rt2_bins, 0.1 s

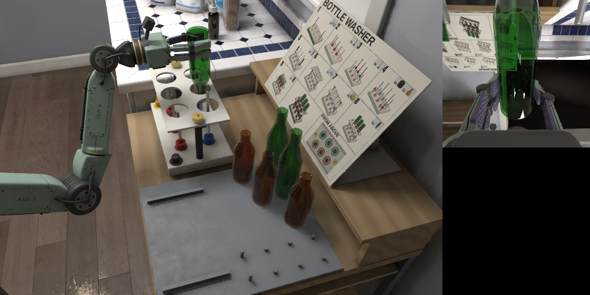R 887 242 1112, 100 2 1, -2 100 0, 56. Base. Camera 689 -602 1582, 21 68 -70, 96 -28 1

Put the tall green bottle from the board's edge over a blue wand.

0 128 128 117 128 128 128 157 128 128 128
